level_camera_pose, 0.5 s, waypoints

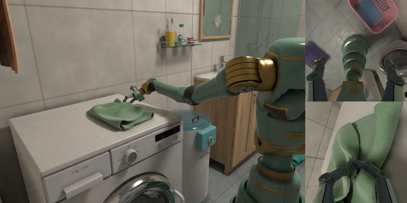R -153 318 985, -83 44 -33, 14 75 65, 0, tips 0 -8 94, 0 3 93. L 415 182 324, 0 100 0, -100 0 7, 83, tips 0 50 96, 0 -49 97. Camera 1204, -1 30 95, 100 3 0
R462580496417544467514575565000t500500500i500500500 L604545331500600500400500507083t500500500i500500500

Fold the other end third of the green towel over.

R462579496417546469515572568000t500523484i500471474
